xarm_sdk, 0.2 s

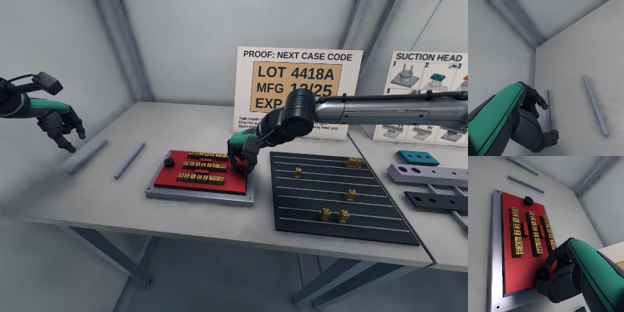R 500 -41 41, -1 1 -100, 71 70 0, 10, tips 15 29 124, 16 65 125, 7 43 74, -10 40 66, -21 39 59. L 555 385 101, 0 0 -100, -99 -16 0, 26, tips 15 -18 124, 15 -75 125, 6 -43 74, -10 -40 66, -21 -39 59. Base. Camera 180 -4 372, 74 -4 -67, -5 -100 1
right.set_servo_cartesian([500.2, -41.5, 40.8, 180.0, -0.6, 134.5])
right.set_gripper_position(89)
right.move_thumb(14.6, 29.0, 124.1)
right.move_index(15.5, 64.8, 125.4)
right.move_middle(6.7, 43.2, 73.9)
right.move_ring(-9.7, 40.2, 65.7)
right.move_little(-21.4, 39.5, 59.0)
left.set_servo_cartesian([554.8, 384.8, 101.1, -179.9, 0.1, -80.9])
left.set_gripper_position(229)
left.move_thumb(15.2, -18.3, 123.8)
left.move_index(15.0, -75.2, 125.3)
left.move_middle(6.0, -43.0, 74.3)
left.move_ring(-9.7, -40.4, 65.7)
left.move_little(-21.0, -39.1, 59.4)
base.move(0.0, 0.0, 0.0)

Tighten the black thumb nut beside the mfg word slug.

right.set_servo_cartesian([500.5, -42.4, 39.4, 180.0, -0.6, 117.5])
right.set_gripper_position(0)
right.move_thumb(18.6, 61.0, 110.1)
right.move_index(20.5, 33.8, 110.4)
right.move_middle(6.7, 43.1, 71.3)
right.move_ring(-9.7, 40.2, 63.0)
right.move_little(-20.4, 39.5, 56.0)
left.set_servo_cartesian([555.3, 384.3, 101.0, -179.9, 0.2, -80.9])
left.set_gripper_position(227)
left.move_index(14.6, -74.4, 125.3)
left.move_middle(6.0, -43.1, 74.5)
left.move_ring(-9.7, -40.4, 65.1)
left.move_little(-20.7, -39.2, 59.5)
